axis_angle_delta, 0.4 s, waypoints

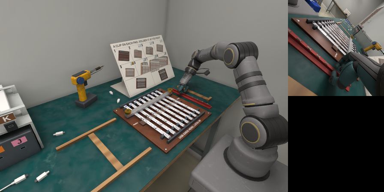R 459 -164 4, 0 0 -100, 9 100 0, 3, tips 15 28 90, 15 51 92, 5 36 62. Base. Camera 58 531 450, 62 -59 -52, -68 -73 2

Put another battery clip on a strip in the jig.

position: 0.0 0.0 -0.2; gripper: 0.0; thumb: 0.0 0.3 0.0; index: 0.1 -0.4 -0.1; middle: 0.0 0.0 0.0
